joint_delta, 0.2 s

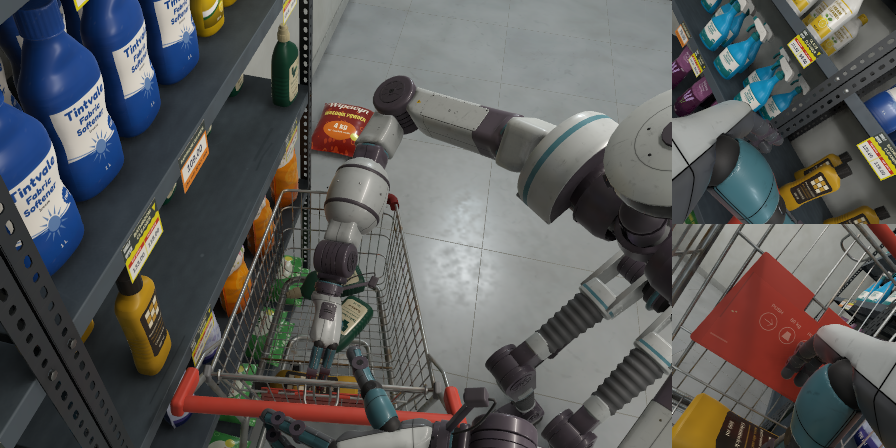R joints 58 75 -52 117 79 -14 -24, 632 -279 639, 31 21 -93, 59 72 36, 85, tips 21 5 153, 30 110 155, 6 110 154. L joints 85 14 -13 112 51 -75 87, 809 -7 1152, 11 -98 -16, -98 -13 14, 119, tips 21 13 152, 30 -130 154, 6 -130 154. Torso joints 280. Camera 1018 336 1923, -37 -56 -74, -85 52 4

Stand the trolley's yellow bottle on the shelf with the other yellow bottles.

R521480493489489410510501t500500500m500500500
